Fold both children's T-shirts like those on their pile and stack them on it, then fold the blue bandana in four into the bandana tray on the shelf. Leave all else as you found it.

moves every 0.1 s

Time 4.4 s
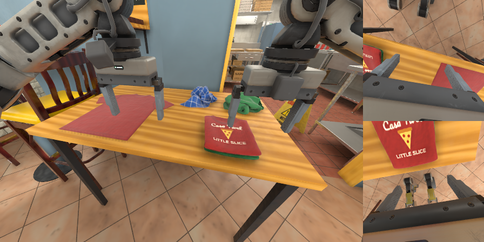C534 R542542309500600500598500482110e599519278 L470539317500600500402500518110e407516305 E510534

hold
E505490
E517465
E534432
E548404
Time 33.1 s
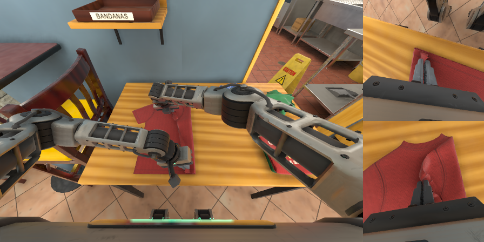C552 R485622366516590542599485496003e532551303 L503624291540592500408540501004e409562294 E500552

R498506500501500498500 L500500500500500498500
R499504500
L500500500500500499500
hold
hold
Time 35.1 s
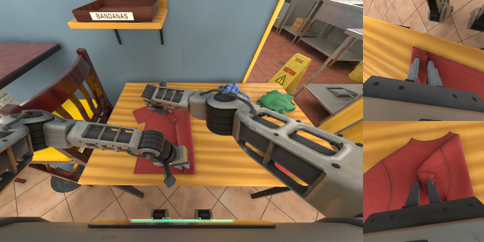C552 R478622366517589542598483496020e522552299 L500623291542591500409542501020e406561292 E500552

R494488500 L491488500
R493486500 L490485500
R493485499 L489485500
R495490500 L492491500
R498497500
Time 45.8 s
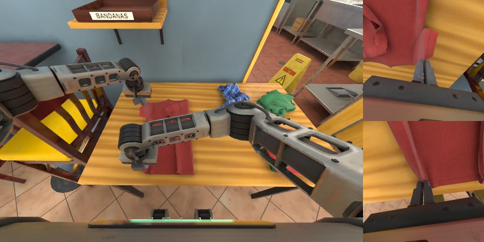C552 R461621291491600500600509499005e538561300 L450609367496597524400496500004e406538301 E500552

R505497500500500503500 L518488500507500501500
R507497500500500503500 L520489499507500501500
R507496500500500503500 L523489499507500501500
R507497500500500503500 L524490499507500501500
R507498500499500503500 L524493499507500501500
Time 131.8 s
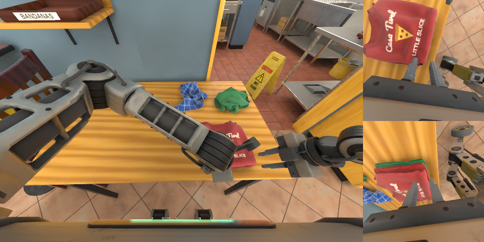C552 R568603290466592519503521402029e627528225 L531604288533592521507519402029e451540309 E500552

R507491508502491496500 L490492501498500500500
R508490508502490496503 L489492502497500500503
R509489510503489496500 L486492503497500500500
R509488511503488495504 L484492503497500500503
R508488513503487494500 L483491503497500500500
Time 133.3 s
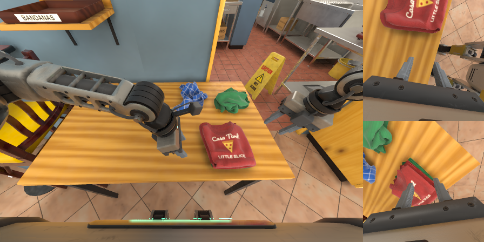C552 R580589316484597518577524441048e627528244 L497591297534594502506500400048e409530303 E500552

R504497525507486492505 L469494512499500500505e469494482
R503497527507487493500 L469493513
R502498528507487493500 L469494514500500500497
R503498528507487492497 L469495515
R503498528507488493500 L469496516
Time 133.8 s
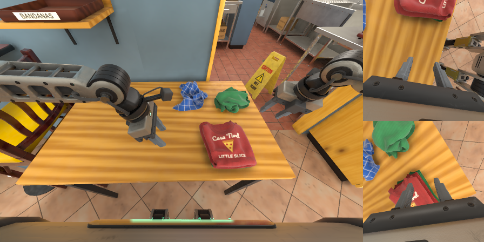C552 R582586331492596527592518465050e625528254 L481587304535594502506500400050e392527292 E500552

R502498527507488493500e496497517 L469496515
R501498526507488493500e496497516 L469496515
R500498526506489494500e496498515 L469496515
R500500525506490495500e495500515 L470496514
R500499524506491495500e496500514 L473496514
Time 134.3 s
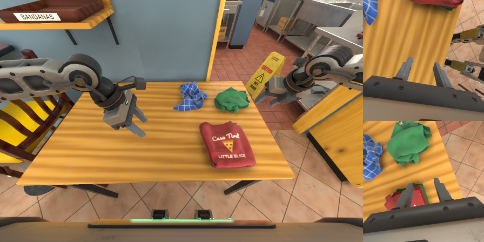C552 R583586345496593537599510487050e622527263 L464585312535594502506500400050e382527280 E500552

R500499522505492495500e495500513 L475497514
R499499520504493495500e495500512 L477498513
R499500517504493496500e496500510 L480498511
R499500510 L489499506
L496500503
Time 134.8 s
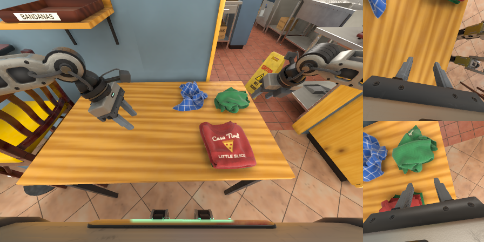C552 R582586353497591542600504498050e620527268 L455584318535594502506500400050e378527274 E500552

hold
hold
R493504505500500500503
R484508510499500500497
R476512514
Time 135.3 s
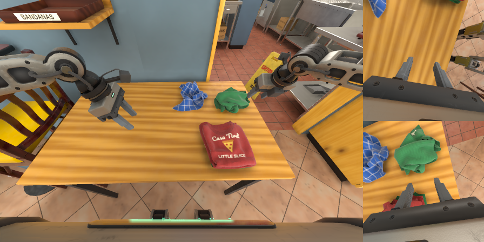C552 R578588356497591541600504498047e618528272 L455584318534594502506500400050e378527274 E500552

R472514516499499499494
R468516518499499499500
R466517519499500500500
R466518519498500500500
R467517520499500500497
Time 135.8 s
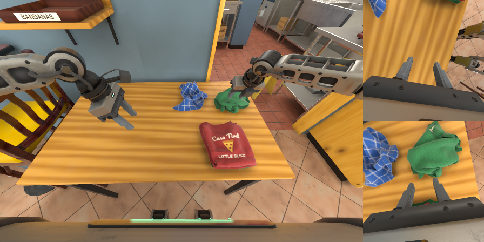C552 R560597366498592538600503499042e606531287 L455584318534594502506500400050e378527274 E500552

R469516519499499500500e470505527
R471514518
R476512516
R481511512499500500500
R489507507
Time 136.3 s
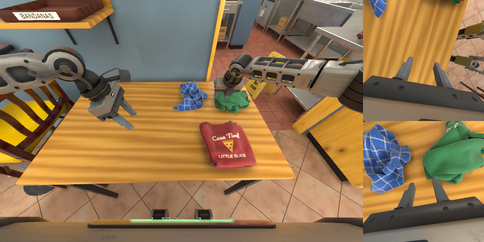C552 R547604375497593537600503500042e592534298 L455583318534594502506500400050e378526274 E500552

R496502502500500500503
hold
hold
R500500500500500500495
hold
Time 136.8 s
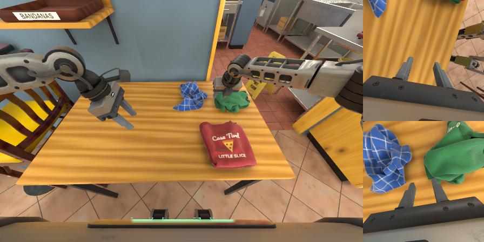C552 R547604375498593537600503499040e591535299 L455583318534594502506500400050e378526274 E500552

hold
R501505500500499500500
R502511501500499501494
R503515501500499501500
R503517501500498501495
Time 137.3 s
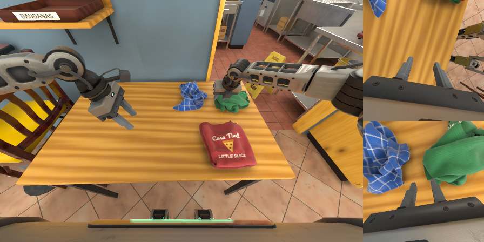C552 R548609375496593537600504501029e591537299 L455583318534594502506500400050e378527274 E500552

R504518501500498501500
R504519502500499502497
R503521504500499502500
R503522505500499501500
R503521507
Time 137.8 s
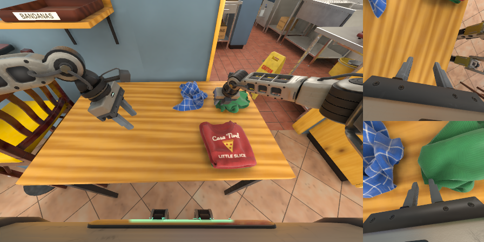C552 R550620377493593536600506503026e589543299 L455583318534594502506500400050e378526274 E500552

R502520508
R501516507
R500512506
R500508504
R500507502
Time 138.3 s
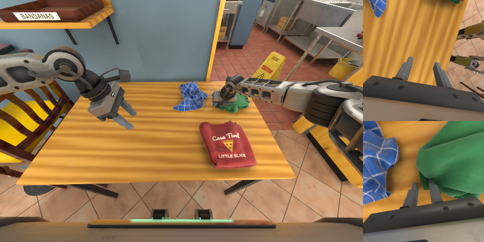C552 R550626380493593537600506503026e584548301 L455583318534594502506500400050e378527274 E500552

hold
R500506500
hold
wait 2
R501506499500499501496
R502505499500499501492
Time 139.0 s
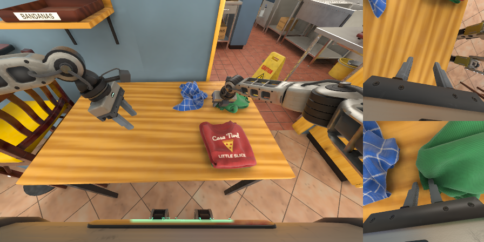C552 R550626381493592537600506504022e583548301 L455584318534594502506500400050e378527275 E500552

R502505499
R502505499499500500495
hold
R502505499499500500496
R503505499
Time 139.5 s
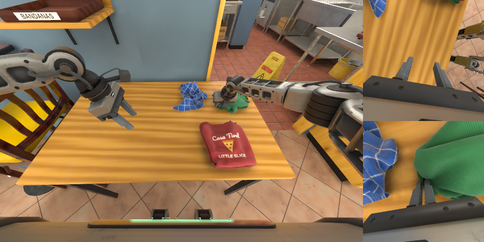C552 R551626381493593537600506504007e584548300 L455583318534594502506500400050e378527274 E500552

R503505499499500501497
hold
R503505499
hold
R504504499
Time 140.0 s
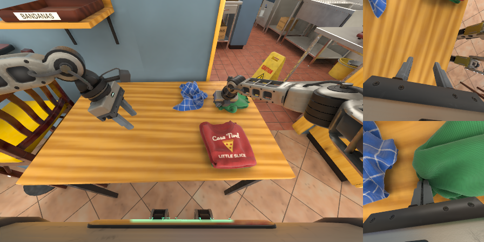C552 R551626381492592537600507504002e584548300 L455583318534594502506500400050e378527274 E500552

hold
hold
hold
R500500496
R498496494
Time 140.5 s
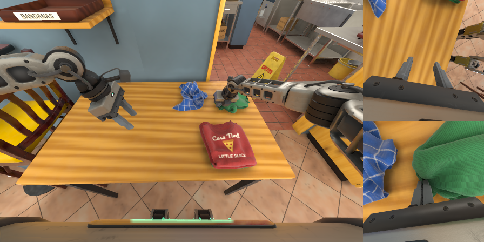C552 R552626380492593537600507504002e585548300 L455583318534594502506500400050e378527274 E500552

R495490494
R494486494
R494485494
R493484494
R492483493
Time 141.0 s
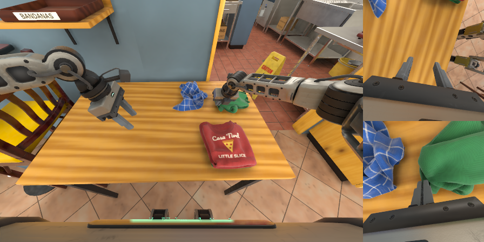C552 R548619377492593537600507504002e588543299 L455583318534594502506500400050e378526274 E500552

R492484492
R491485492
R492486493
R494488495
R495491495
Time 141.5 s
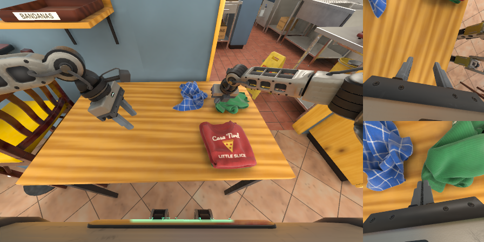C552 R544611373492593537600507504002e591539298 L455583318534594502506500400050e378526274 E500552

R497494497
hold
hold
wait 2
R500500500
R500495500501500500500
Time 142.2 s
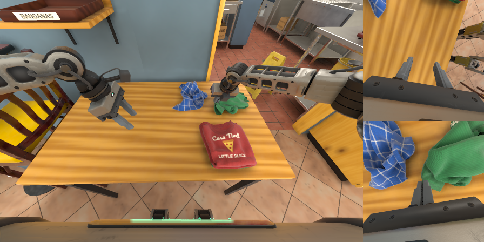C552 R544610372492593537600507504002e591538298 L455583318534594502506500400050e378526274 E500552

R501489500
R503485501501500499500
R503485501502500499500
R503484501
R503483500502500500500
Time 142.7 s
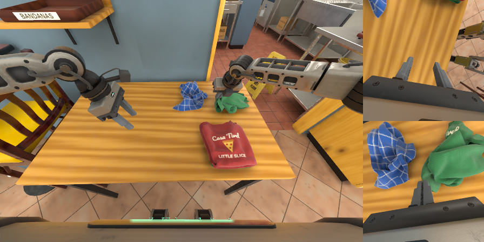C552 R545602373493592539600506504002e594535297 L455583318534594502506500400050e378527274 E500552

R504480500
R504479501502501499500
R504479501502501499500
R504478500502500499500
R505477500502500499500
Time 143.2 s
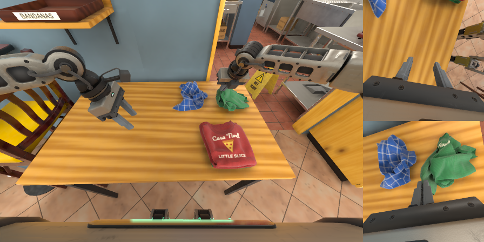C552 R547590373495590543600504504002e597530296 L455583318534594502506500400050e378527274 E500552

R504475500502500500500
R504474500502500500500
R505473500502500499500
R505473500503500499500
R505472500503501499500
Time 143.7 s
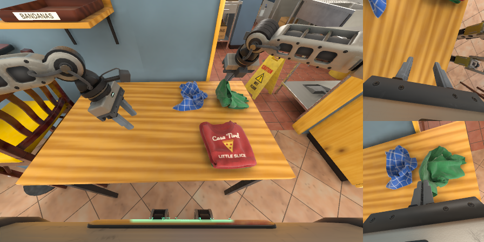C552 R550576373496588547600503503002e600525293 L455583318534594502506500400050e378527274 E500552

R505470500502501499500e504484495
R504468500502500499500
R504467500504500500500
R504465500506500502500
R504464499506500502500
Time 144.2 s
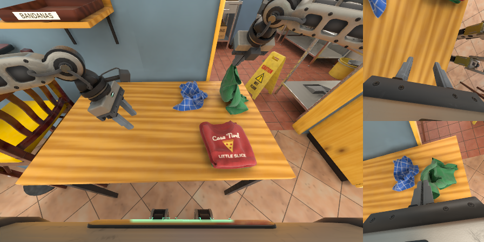C552 R552557373495584554600503503002e602517290 L455583318534594502506500400050e378526274 E500552

R504463499507499502500
R504462499507499502500
R505460499507500503500
R505459498507500503500
R504459497507499502500
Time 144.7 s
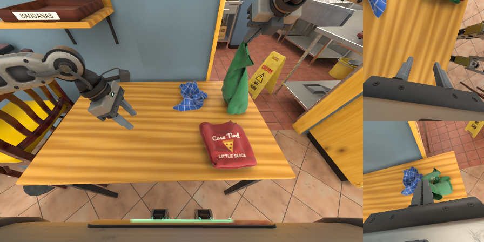C552 R554536372491576564600507505002e606512285 L455583318534594502506500400050e378526274 E500552

R505460498507499502500
R505461498507500502500
R504461498507500502500
R502460498507499502500e502488493
R501460498507499503500
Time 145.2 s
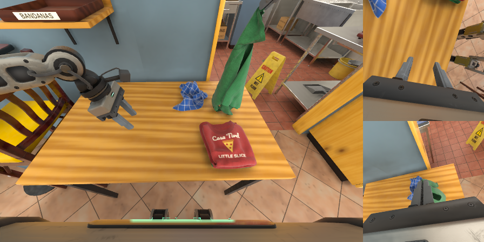C552 R556515370488567573599510507002e608507281 L455583318534594502506500400050e378527274 E500552

R499459498506499503500
R496458497506499503500
R493457496506499503500
R491457496506499503500
R491456497506500503500
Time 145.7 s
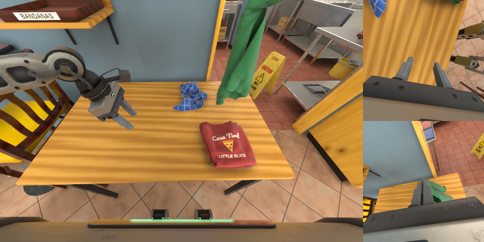C552 R553492369483557580598515511002e605501281 L455584318534594502506500400050e378527274 E500552

R490458497506500503500
R490462497506499503500
R490469497506499503500
R490476496506499503500
R489483495505498503500
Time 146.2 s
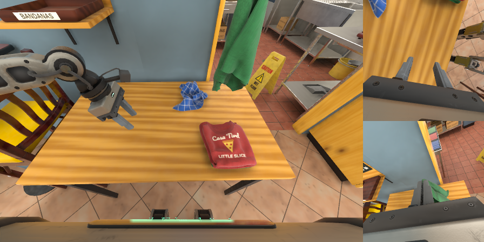C552 R548475367479548585597519514002e601494282 L455584318534594502506500400050e378527274 E500552

R487490494504497502500
R484495493502496501500e500497498
R481497492501494501500
R477498490501493500500
R475498490501494500500
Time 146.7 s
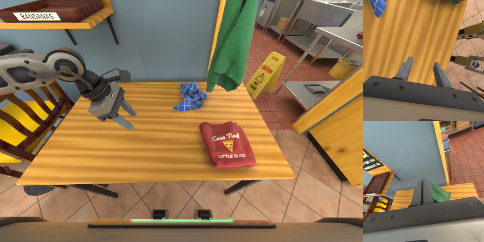C552 R538472362470544584595520524002e600493282 L455584318534594502506500400050e378527274 E500552

R472498490501494500500
R470499489500494500500
R468499489500494500500
R468499489501495501500
R466499488501495501500
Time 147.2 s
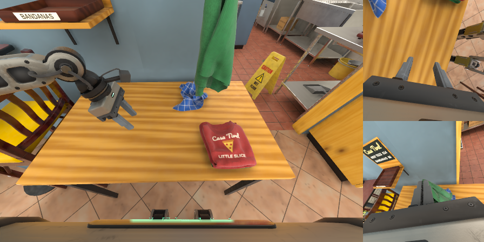C552 R521472357461543581592520533002e595491285 L455584318534594502506500400050e378527274 E500552

R466498487500495500500
R466498487500494500500
R467499487501495500500
R466500488501495500500
R465500488501495500500e483491503
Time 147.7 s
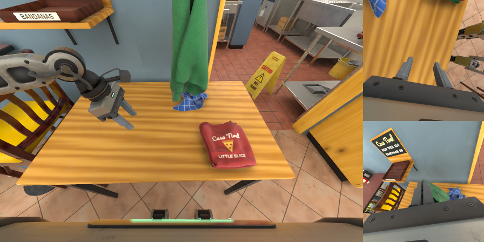C552 R502471350454543578589520542002e587487288 L455584318534594502506500400050e378527274 E500552

R466499489500496500500
R468499488500496501500
R470499488500496501500
R472499489501496500500
R473498491501497500500
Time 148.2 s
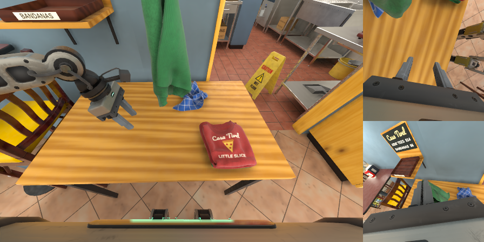C552 R486471344448542574585520548002e577483290 L455583318534594502506500400050e378526274 E500552

R475498492500497500500
R485499495500498500500
R495500498
hold
hold
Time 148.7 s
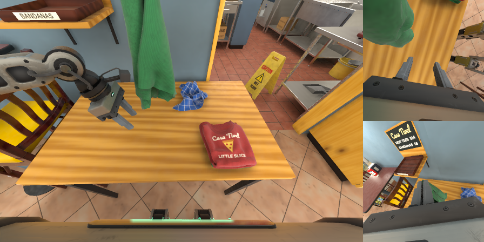C552 R480470342447542573584520550002e572481291 L455583318534594502506500400050e378526274 E500552

E500499
E503484
E508456
E514427
E518412
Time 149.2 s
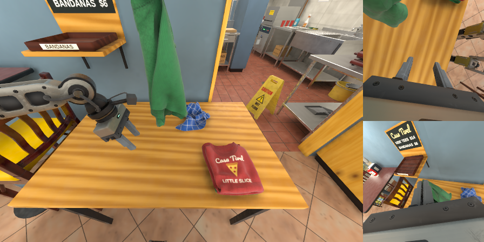C541 R484474340449542575586520547002e574485285 L458587317534594501503500400050e379530276 E502541

E516419
E511446
hold
hold
hold
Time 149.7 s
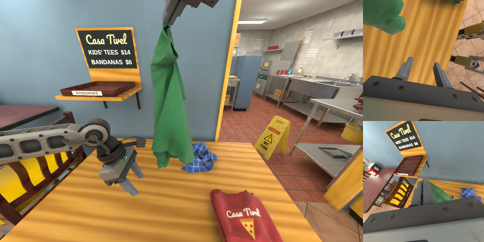C527 R490479339453542577588520543002e577490280 L462592317534594499498500400050e382535279 E505527

hold
hold
hold
hold
L499499500501499497500
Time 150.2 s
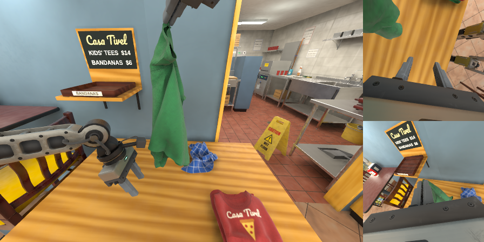C527 R490479339453542577588520543002e577490280 L462592317535594499498500400050e382535279 E505527

L497497501501498493504
L495496502501498490500
L495495503502498489500
L495495503502497487500
L495495503502497486500
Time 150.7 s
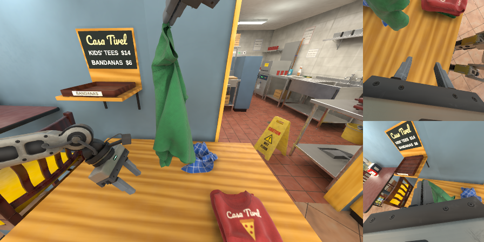C527 R490479338453542577588520543002e577490280 L460590318553585504503503400054e376537270 E505527

L494495504502496485500
L494493505502496485500
L493493505502496484500
L492493505502496483505
L492492505502496483500
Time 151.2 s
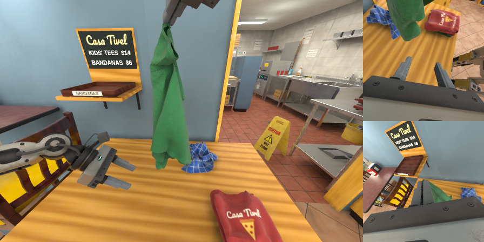C527 R490479338453542577588520543002e577490280 L456586320575565511511504401059e371538259 E505527

L493491505502496483500
L493492505503496483500
L492492505503496484500
L491492505502496484500
L490492504502496484500
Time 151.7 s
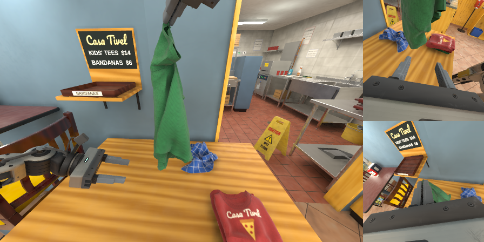C527 R490479338453542577588520543002e577490280 L452581323590539520520504402059e369539252 E505527

L491493504502496485500
L492493504502496486500
L493493503502497487500
L493493503502497488504
L494494503501498489500
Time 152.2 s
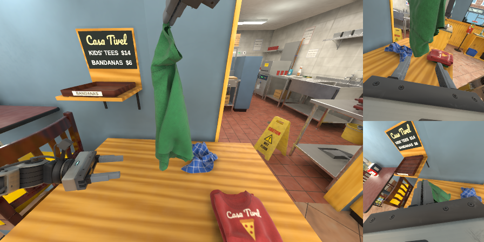C527 R490479338453542577588520543002e577490280 L447578325595515527527501404063e369539250 E505527

L494495502501498491500
L497498501501499495497
L499499500
hold
hold
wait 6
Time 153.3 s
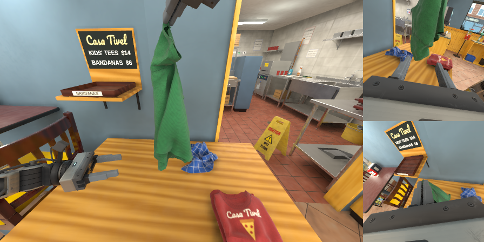C527 R490479338453542577588520543002e577490280 L446577325596509528528500404060e369540250 E505527

hold
hold
hold
hold
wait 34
L503506505500501500506
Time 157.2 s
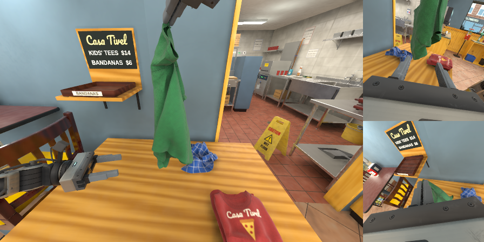C527 R490479338453542577588520543002e577490280 L446577326596509528528500404061e369540250 E505527

L507513510500503500500
L510518514500505500500
L511519515500505500505e510511530
L513519515500506500500e512512530
L516518516500506500505e514514530
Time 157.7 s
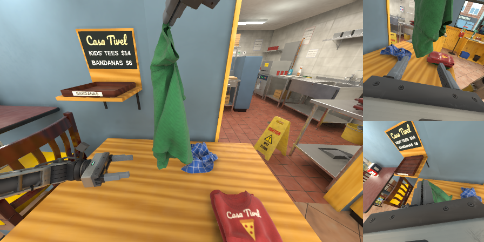C527 R490479338453542577588520543002e577490280 L452587333598508519519500402076e373546263 E505527

L519519514500507500500
L520516513500507500504
L521512511500506500500
L523509509500506501500
L525507507
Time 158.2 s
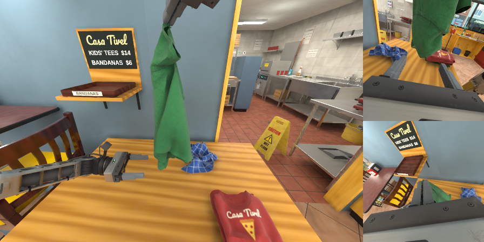C527 R490479338453542577588520543002e577490280 L464594339599509506506500400080e382553277 E505527

L526505506500501500500
L526504505
L527503505
L527502504e512503513
L526502503
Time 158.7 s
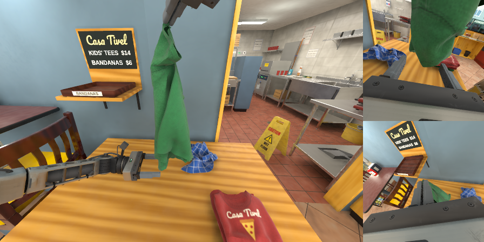C527 R490479338453542577588520543002e577490280 L478595342599509506506500400080e389556284 E505527

L523501501
L519501500
L511500499
hold
L500500500
hold
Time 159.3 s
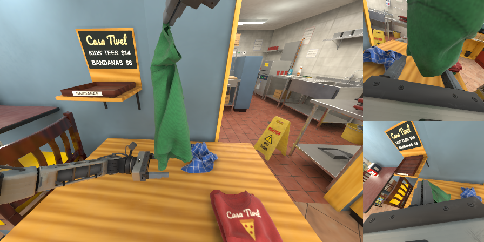C527 R490479338453542577588520543002e577490280 L485596342599509506506500400080e392558287 E505527

L500500500500500500487
hold
hold
hold
L500500500500500500486
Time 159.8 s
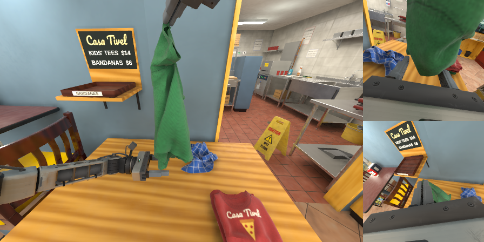C527 R490479338453542577588520543002e577490280 L485596342599509506506500400067e392558287 E505527

hold
L501500500500500500490
L501500500500500500490
L500500499500500500496
hold
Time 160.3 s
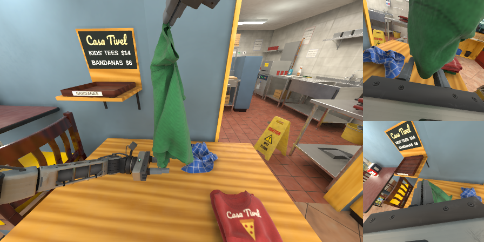C527 R490479338453542577588520543002e577490280 L485596342599509506506500400040e392558287 E505527

L500500500
hold
L500500500500500500490
L500500500500500500490
L500500500500500500497
